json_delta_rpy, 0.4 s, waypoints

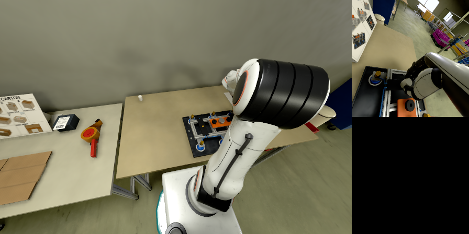R 412 -354 136, 2 0 -100, -46 -89 0, 23, tips 21 43 176, 34 87 178, 9 87 178, -14 57 87, -30 57 78. Base. Camera 16 141 725, 62 -12 -78, -19 -98 0

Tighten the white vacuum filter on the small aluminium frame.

{"arm": {"position": {"x": 2.1, "y": -0.5, "z": 0.3}, "rotation": {"roll": 0.1, "pitch": 0.8, "yaw": -46.8}, "grip": 0.06, "thumb": {"thumb_x": 1.4, "thumb_y": 12.5, "thumb_z": -3.4}, "index": {"index_x": -1.4, "index_y": -6.7, "index_z": -2.5}, "middle": {"middle_x": -0.2, "middle_y": -7.3, "middle_z": -2.8}, "ring": {"ring_x": -0.9, "ring_y": 1.2, "ring_z": -5.1}, "little": {"little_x": -0.1, "little_y": 1.3, "little_z": -4.0}}, "base": {"forward": 0.0, "left": -0.1, "turn_left": 0.0}}
